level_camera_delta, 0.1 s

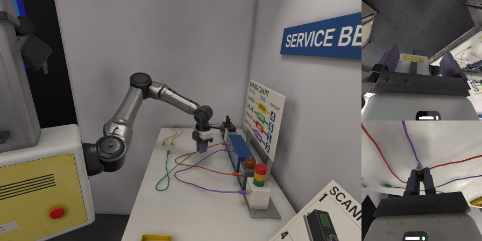R 102 451 843, -1 100 -1, 46 0 -89, 14. L -638 91 861, 0 100 0, 88 0 48, 94. Base. Camera 1401, 0 34 94, 100 0 0

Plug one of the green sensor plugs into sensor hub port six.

R548506478501529499486 L500500500 B500500500
